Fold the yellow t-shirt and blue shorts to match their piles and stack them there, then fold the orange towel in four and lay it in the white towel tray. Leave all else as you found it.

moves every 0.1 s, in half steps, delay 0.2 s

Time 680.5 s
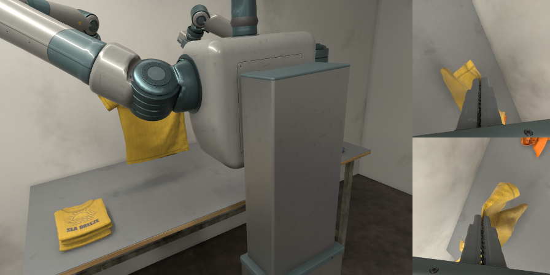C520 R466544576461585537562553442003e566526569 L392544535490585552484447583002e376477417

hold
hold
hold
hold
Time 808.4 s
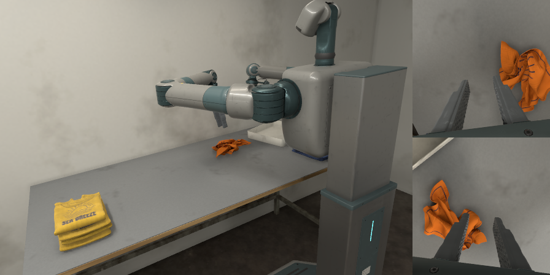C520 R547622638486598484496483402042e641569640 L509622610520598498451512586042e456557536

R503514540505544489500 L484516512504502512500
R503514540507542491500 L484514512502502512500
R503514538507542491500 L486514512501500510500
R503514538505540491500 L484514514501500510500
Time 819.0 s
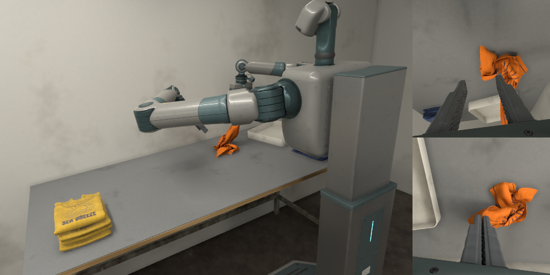C520 R537614651491600498415492448002e626560638 L483623606554578531451499587051e440573500

R493434479500464512500 L488484484514500472500
R495436478500462512500 L488484484515500474500
R495438478500462512500 L488484486515500474500
R497438480498462512500 L488486486515500476500
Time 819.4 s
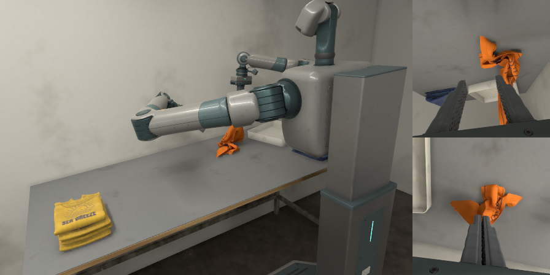C520 R535604648485599495429486431002e627557638 L481621603566565537451500587051e440578493

R499436480498462512500 L490486487515500476505
R502436482500462512500e502474498 L490486487515500476500e503526479
R502436482500462512500 L490486487513500476497
R502438484502464514500 L492488487513500478500
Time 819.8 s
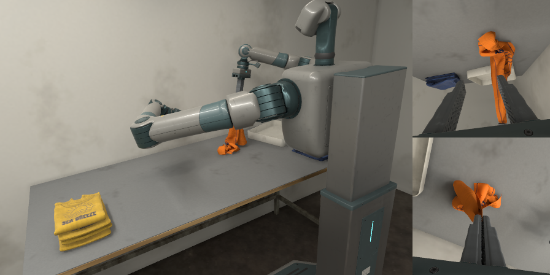C520 R534593645480597490447481417002e628553638 L478618601574552542451500587056e440583488

R502438486502466518500 L494488489511500478500
R502438488505468522500 L495488491511500480500
R504438487505470524500 L497488490511500480500
R504438487505470524500 L497490492510500483500
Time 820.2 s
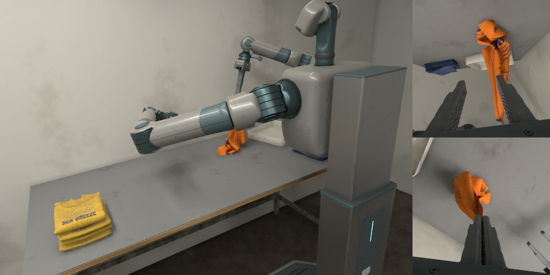C520 R534583642473595487467478408002e631550638 L477617599580539545451500587053e440587485

R504438487505470524500 L497490492510500484505
R502440488507470523500 L497492494508500485500
R502442488507472523500 L497492494508500487497
R504442487507472523500 L499492496506500487500e510528503
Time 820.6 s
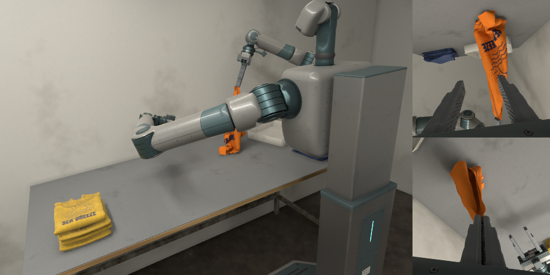C520 R534573640463592485487478403002e634549639 L476615598583529547451500587058e441591484

R504444487505472522500 L499494496505500489500e511530505
R506444487505474522500 L501496496
R504446487505474522500
R504448487505474522500e510494501 L502496498502500500500
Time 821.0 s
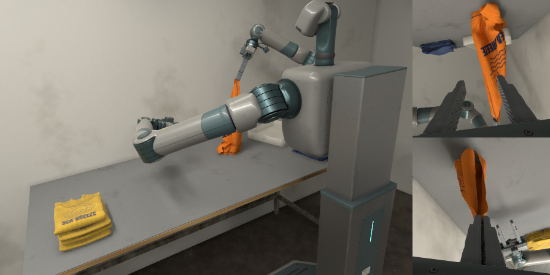C520 R534564638454587481505481402002e637549639 L475615598585522548451500587055e443595483

R504450487505476520500
R507452489505476520500
R507454489506478517500 L504498499
R507458489504478518500
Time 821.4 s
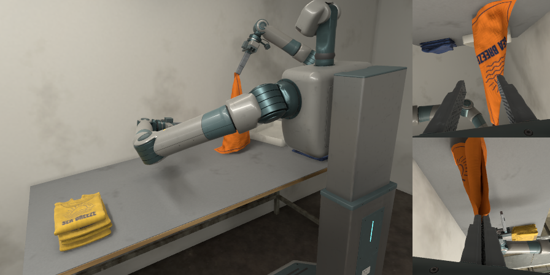C520 R534555636447582477521486403002e639548639 L475615598585521548451500587055e443595483

R505460489504480516500
R505462489504480516500
R504462487504482516500
R507466489504484514500
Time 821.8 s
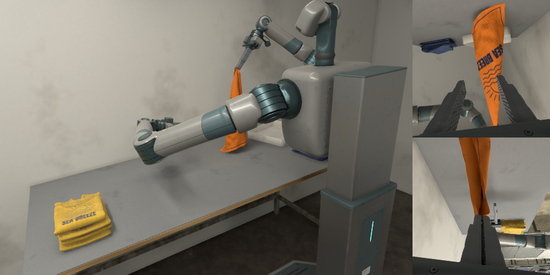C520 R535549635443577472534491406002e640548639 L475615598585521548451500587055e443595483

R507468489504484514500
R507470491504484512500
R505472491504486512500
R505474493503488510500
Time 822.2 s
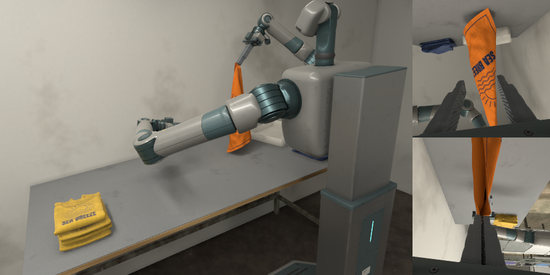C520 R535543633440574468543496410002e640548639 L475615598585521548451500587055e443595483

R505478493501490510500
R505484495501492506500
hold
hold
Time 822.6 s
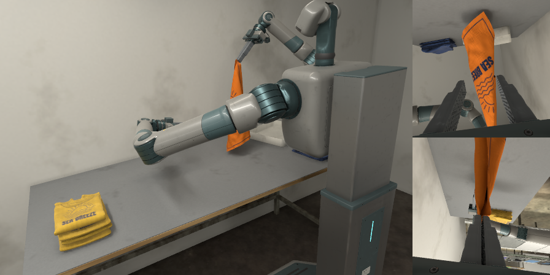C520 R535540632438571465549500413002e639548639 L475615598585521548451500587055e443595483

hold
hold
hold
hold
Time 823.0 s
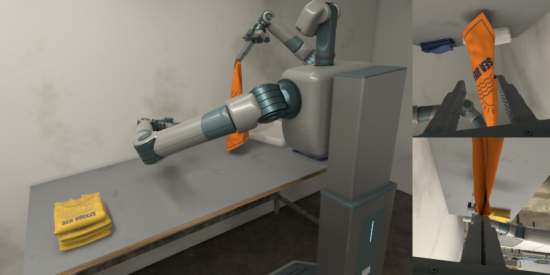C520 R535540632439571465549500413002e639548639 L475615598585521548451500587055e443595483

R506498499 L504498499
hold
hold
hold
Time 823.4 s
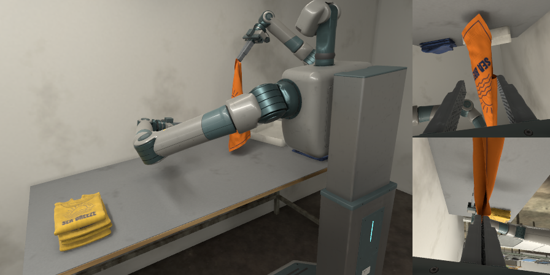C520 R536540632439571465549500413002e639548639 L475615598585521548451500587055e443595483

hold
hold
hold
hold
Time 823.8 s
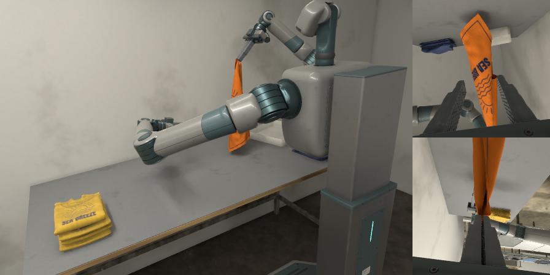C520 R536540632439571465549500413002e639548639 L475615598585521548451500587055e443595483

hold
hold
hold
hold
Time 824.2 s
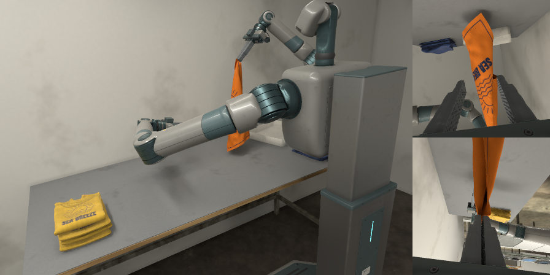C520 R536540632439571465549500413002e639548639 L475615598585521548451500587055e443595483

hold
hold
hold
hold
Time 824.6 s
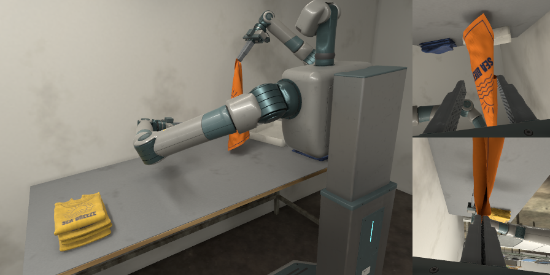C520 R536540632439571465549500413002e639548639 L475615598585521548451500587055e443595483

hold
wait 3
R504494497500500502500 L510504503498500502505
R504490497 L517512506499500504510
R506484499499500504500 L523520509497500505500
